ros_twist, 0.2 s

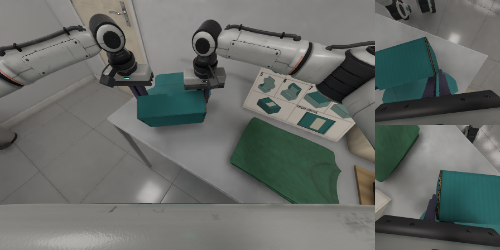R 515 -59 113, 9 -5 -99, -2 100 -5, 10. L 519 172 127, 13 -5 -99, 6 100 -5, 8. Base. Head 0 54. Camera 144 1 496, 58 0 -81, 0 -100 0

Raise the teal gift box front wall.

right_twist: {linear: {x: -0.021, y: -0.073, z: 0.029}, angular: {x: -0.29, y: -0.05, z: -0.08}}
right_gripper: {position: 0.024}
left_twist: {linear: {x: 0.005, y: 0.066, z: 0.079}, angular: {x: -0.32, y: -0.30, z: -1.03}}
left_gripper: {position: 0.031}
cmd_vel: {linear: {x: 0.000, y: 0.000}, angular: {z: 0.00}}
head: {pan: 0.00, tilt: 0.00}
